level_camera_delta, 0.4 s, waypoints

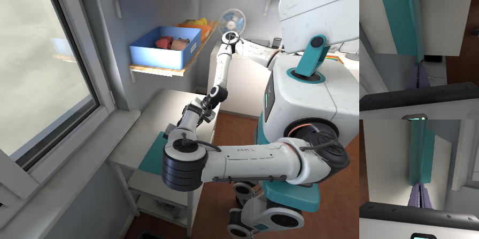R 15 647 678, -57 82 7, -75 -56 36, 4. L -62 641 461, -38 92 -10, 90 34 -28, 3. Base. Camera 1545, -2 66 75, 100 2 0

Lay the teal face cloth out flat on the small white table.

R545544486501499496496 L547545484500500500497 B500500500
